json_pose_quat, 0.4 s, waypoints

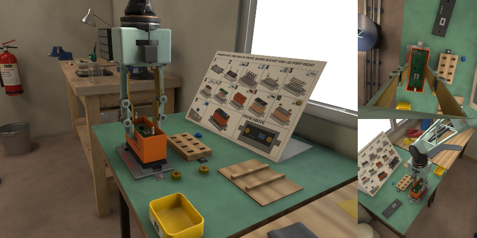R 819 -189 95, 0 0 -100, 100 0 0, 59. Camera 620 -736 325, 46 82 -34, 88 -48 2
{"arm": {"position": [0.819, -0.189, 0.095], "rotation": [0.001, 0.708, 0.706, -0.002], "gripper": 0.059}}

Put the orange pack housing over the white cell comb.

{"arm": {"position": [0.818, -0.189, 0.091], "rotation": [0.000, 0.709, 0.706, -0.001], "gripper": 0.051}}
